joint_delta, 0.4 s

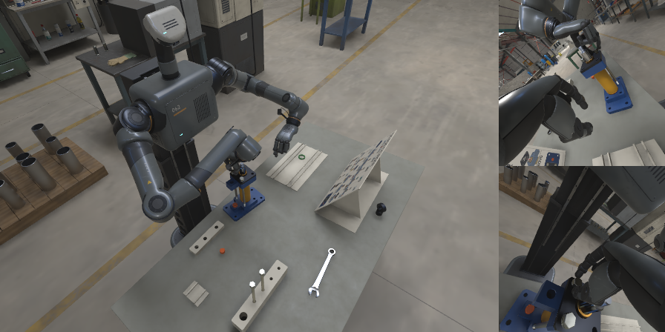R joints 50 35 -61 124 102 -90 -69, 278 29 1006, -6 2 -100, -95 30 6, 7, tips 16 29 124, 25 61 125, 6 45 63, -14 43 56. L joints -22 53 11 128 102 -75 -65, 360 257 976, 5 -27 -96, -15 95 -27, 14, tips 16 -25 123, 25 -67 125, 6 -44 75, -13 -40 67. Torso joints 757. Base. Camera 884 -540 1839, -48 53 -70, 78 63 -6

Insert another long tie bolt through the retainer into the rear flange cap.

R504526540527522507554508t501495500i501506500m500500506r500499505 L500500500501500500501501t500500500i500500500m500499500r500500500 B500500500
